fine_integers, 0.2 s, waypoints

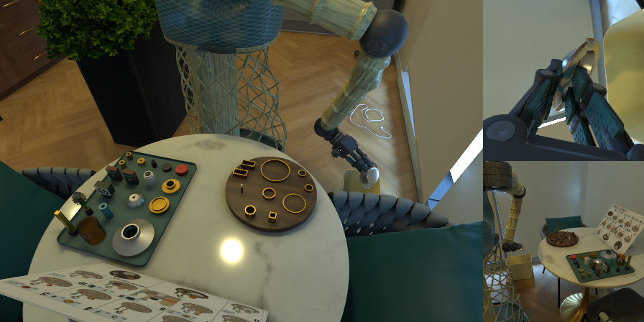R 658 -81 569, 89 -15 -44, -38 29 -88, 16. Camera 648 -1000 1431, -37 58 -72, 85 52 -3
65843,-8056,56861,-11977,17950,-9263,1609

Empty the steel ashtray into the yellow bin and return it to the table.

65761,-7981,56920,-12498,17685,-9573,814
